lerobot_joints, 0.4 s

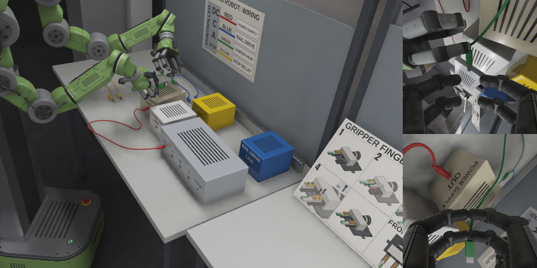R joints -32 -11 38 92 42 -90 -28, 498 136 944, 43 57 -70, -12 81 58, 0, tips 18 -8 130, 18 5 130, -18 8 130, -18 -9 130. L joints 18 4 50 63 114 -144 -61, 556 146 1015, 16 -78 -61, 62 56 -55, 25, tips 19 21 130, 18 -20 130, -18 -20 131, -18 20 131. Torso joints 717. Base. Camera 704 -1273 1726, 0 82 -57, 100 4 7
{"right_j1.pos": -31.7, "right_j2.pos": -10.9, "right_j3.pos": 38.0, "right_j4.pos": 91.8, "right_j5.pos": 42.0, "right_j6.pos": -90.1, "right_j7.pos": -28.1, "right_grip.pos": 0, "right_thumb_x.pos": 18.4, "right_thumb_y.pos": -7.7, "right_thumb_z.pos": 130.1, "right_index_x.pos": 18.4, "right_index_y.pos": 5.2, "right_index_z.pos": 130.3, "right_middle_x.pos": -18.4, "right_middle_y.pos": 8.1, "right_middle_z.pos": 130.4, "right_ring_x.pos": -18.4, "right_ring_y.pos": -9.3, "right_ring_z.pos": 130.5, "left_j1.pos": 18.2, "left_j2.pos": 3.6, "left_j3.pos": 50.2, "left_j4.pos": 62.9, "left_j5.pos": 114.1, "left_j6.pos": -143.7, "left_j7.pos": -61.4, "left_grip.pos": 20, "left_thumb_x.pos": 18.9, "left_thumb_y.pos": 20.6, "left_thumb_z.pos": 130.4, "left_index_x.pos": 18.4, "left_index_y.pos": -20.1, "left_index_z.pos": 130.5, "left_middle_x.pos": -18.4, "left_middle_y.pos": -19.5, "left_middle_z.pos": 130.7, "left_ring_x.pos": -18.4, "left_ring_y.pos": 19.8, "left_ring_z.pos": 130.6, "t1.pos": 717.2, "forward.pos": 0.0, "left.pos": 0.0, "turn_left.pos": 0.0}

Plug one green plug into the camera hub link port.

{"right_j1.pos": -33.6, "right_j2.pos": -14.8, "right_j3.pos": 45.5, "right_j4.pos": 92.4, "right_j5.pos": 46.4, "right_j6.pos": -111.6, "right_j7.pos": -24.1, "right_grip.pos": 0, "right_thumb_x.pos": 18.4, "right_thumb_y.pos": -6.3, "right_thumb_z.pos": 129.4, "right_index_x.pos": 18.4, "right_index_y.pos": 2.9, "right_index_z.pos": 128.7, "right_middle_x.pos": -18.4, "right_middle_y.pos": 5.0, "right_middle_z.pos": 128.7, "right_ring_x.pos": -18.4, "right_ring_y.pos": -6.0, "right_ring_z.pos": 129.0, "left_j1.pos": 18.2, "left_j2.pos": 3.6, "left_j3.pos": 50.2, "left_j4.pos": 62.9, "left_j5.pos": 114.1, "left_j6.pos": -143.7, "left_j7.pos": -61.4, "left_grip.pos": 19, "left_thumb_x.pos": 18.8, "left_thumb_y.pos": 19.0, "left_thumb_z.pos": 130.4, "left_index_x.pos": 18.4, "left_index_y.pos": -19.2, "left_index_z.pos": 130.5, "left_middle_x.pos": -18.4, "left_middle_y.pos": -18.7, "left_middle_z.pos": 130.7, "left_ring_x.pos": -18.4, "left_ring_y.pos": 19.0, "left_ring_z.pos": 130.7, "t1.pos": 717.3, "forward.pos": 0.2, "left.pos": 0.1, "turn_left.pos": 0.0}
